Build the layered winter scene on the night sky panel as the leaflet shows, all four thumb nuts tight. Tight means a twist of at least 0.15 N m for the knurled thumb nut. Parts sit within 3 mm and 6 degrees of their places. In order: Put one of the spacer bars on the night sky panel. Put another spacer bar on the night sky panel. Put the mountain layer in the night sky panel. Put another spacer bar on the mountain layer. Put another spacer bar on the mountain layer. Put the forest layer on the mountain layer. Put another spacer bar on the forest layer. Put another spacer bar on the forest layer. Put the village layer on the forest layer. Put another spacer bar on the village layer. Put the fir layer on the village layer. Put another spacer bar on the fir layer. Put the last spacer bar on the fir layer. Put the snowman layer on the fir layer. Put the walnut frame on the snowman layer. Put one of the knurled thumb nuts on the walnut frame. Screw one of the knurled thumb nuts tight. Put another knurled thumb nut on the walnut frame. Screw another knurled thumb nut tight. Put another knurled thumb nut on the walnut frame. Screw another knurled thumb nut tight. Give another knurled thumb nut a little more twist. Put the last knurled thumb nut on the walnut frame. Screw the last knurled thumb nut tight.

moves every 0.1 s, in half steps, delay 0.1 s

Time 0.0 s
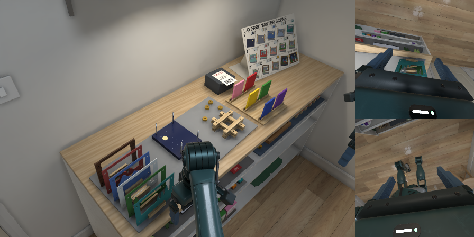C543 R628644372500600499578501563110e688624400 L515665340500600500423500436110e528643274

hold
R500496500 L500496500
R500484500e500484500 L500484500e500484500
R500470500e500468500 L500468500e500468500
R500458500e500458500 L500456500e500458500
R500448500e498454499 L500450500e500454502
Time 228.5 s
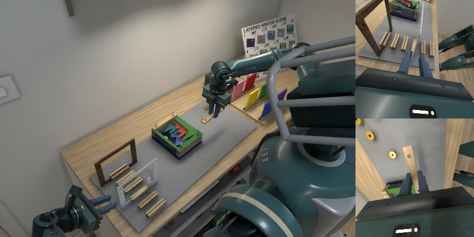C543 R542692458499600500571501430017e615626472 L454698363561548563572501430024e473653277

R450502451
R452504450
R450502449
R450502451
R455506453
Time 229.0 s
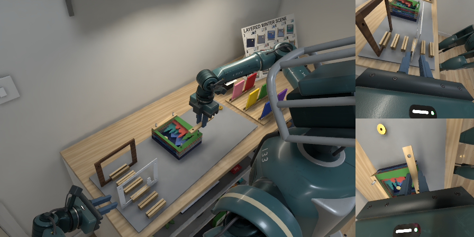C543 R528692444499600500570500429017e599625469 L454698363561548563572501430024e473652277

R458510457
R472514472
R484514485
R492512492
R497508495
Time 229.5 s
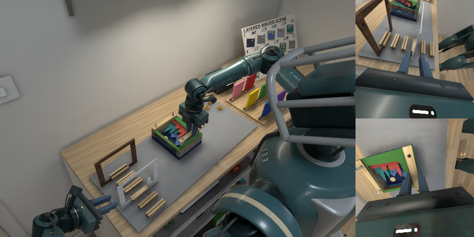C543 R519695435499600500570501429017e587627465 L454698362561548563572501430024e473652277

R500504498
hold
R500500500
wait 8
R499502502
R499506502
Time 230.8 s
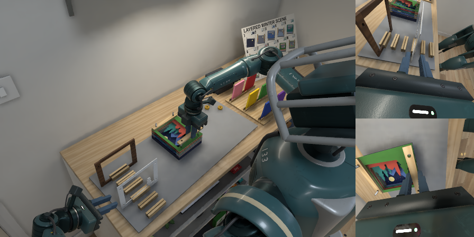C543 R518696434499600500570501429017e586627465 L454698363561548563572501430024e473652278

R500508500
R500510500
R500512500
R500512500
R500512500
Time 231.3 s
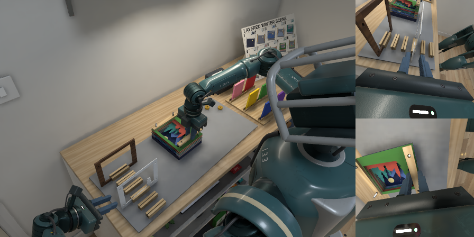C543 R518699435499600500570501429017e586628465 L454698363561548563572501430024e473652277

R500512500
R500512500
R500510500
R500510500
R500510500
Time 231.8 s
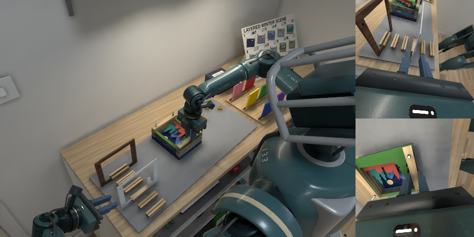C543 R518702435499600500570500429017e586630465 L454698363561548563572501430024e473652277

R500510500
R500508500
hold
hold
hold
R500500500502500500517
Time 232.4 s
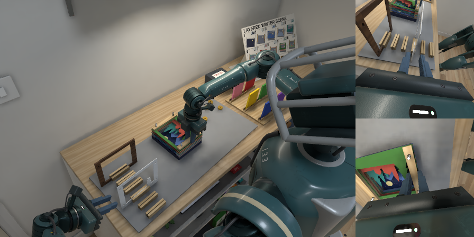C543 R518704435499600500570501429017e586631465 L454698362561548563572501430024e473652277

hold
hold
hold
hold
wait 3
R500484500e502486500
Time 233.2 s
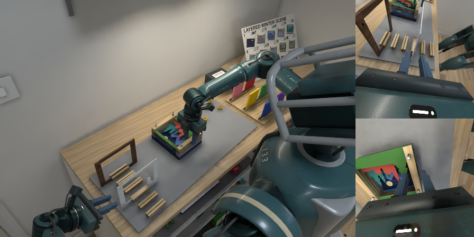C543 R518704435499600501570501429034e585631465 L454698362561548563572501430024e473652277

R500466500e504476499
R503446503e511470501
R507436511500500500504
R517448533
R531472556
